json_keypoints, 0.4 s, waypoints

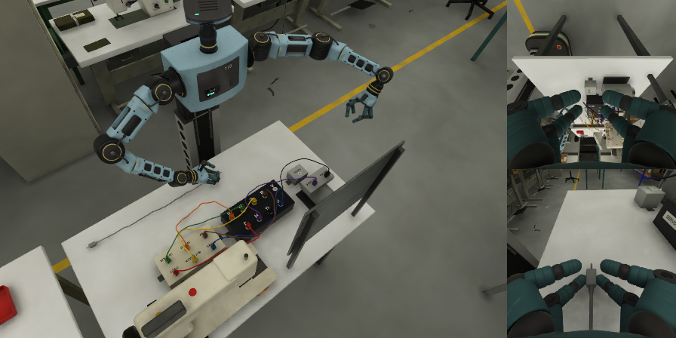R 246 -118 46, 3 86 -50, 100 -3 0, 20, tips 19 -19 109, 19 18 108, -19 13 129, -19 -14 129. L 479 487 254, 0 -50 -87, 100 -1 1, 24, tips 19 20 109, 19 -20 109, -19 -21 131, -19 21 131. Base. Camera 954 -541 1306, -41 38 -83, 61 79 6
{"right": {"points": [242.9, -222.3, 106.3, 226.0, -117.9, 46.1, 266.1, -119.1, 46.2], "thumb": [18.6, -18.8, 108.8], "index": [18.6, 17.6, 107.7], "middle": [-18.6, 12.9, 129.2], "ring": [-18.6, -13.9, 129.4]}, "left": {"points": [479.2, 547.0, 357.8, 501.3, 486.7, 254.0, 457.5, 487.2, 253.7], "thumb": [18.6, 20.0, 109.2], "index": [18.6, -20.1, 109.3], "middle": [-18.6, -21.3, 130.9], "ring": [-18.6, 21.5, 130.6]}, "base": [0.0, 0.0, 0.000]}

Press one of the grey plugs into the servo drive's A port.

{"right": {"points": [247.5, -169.0, 151.8, 226.3, -69.4, 84.9, 267.6, -67.6, 87.4], "index": [18.6, 17.5, 108.5], "middle": [-18.6, -2.1, 122.2], "ring": [-18.6, 1.8, 122.5]}, "left": {"points": [479.4, 546.4, 358.2, 501.3, 486.4, 254.2, 456.9, 486.9, 254.1], "thumb": [18.6, 19.4, 108.8], "index": [18.6, -19.7, 109.3], "middle": [-18.6, -21.3, 130.2], "ring": [-18.6, 21.7, 130.3]}, "base": [0.0, 0.4, 0.000]}
